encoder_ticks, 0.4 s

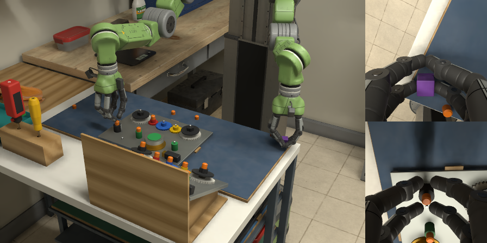R joints -11 32 16 56 132 131 -44, 618 -97 77, 0 0 -100, -99 -12 0, 7, tips 18 -10 147, 18 13 146, -18 11 147, -18 -11 147. L joints 33 -39 61 83 140 119 -133, 359 378 35, 12 7 -99, 51 -86 0, 0, tips 18 5 146, 18 -6 146, -18 -17 146, -18 16 146. Torso joints 788. Base. Camera 1470 883 793, -67 -54 -50, -63 78 -1
1927,2416,2234,2681,3551,3543,1545,7,18,-10,147,18,13,146,-18,11,147,-18,-11,147,2426,1604,2741,2992,3640,3404,535,0,18,5,146,18,-6,146,-18,-17,146,-18,16,146,788,0,0,2048

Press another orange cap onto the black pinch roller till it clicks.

1927,2416,2234,2681,3551,3543,1545,0,18,-5,147,18,5,146,-18,4,147,-18,-5,147,2426,1604,2741,2992,3640,3404,535,0,18,-5,141,18,9,139,-18,-4,141,-18,3,141,788,0,0,2048
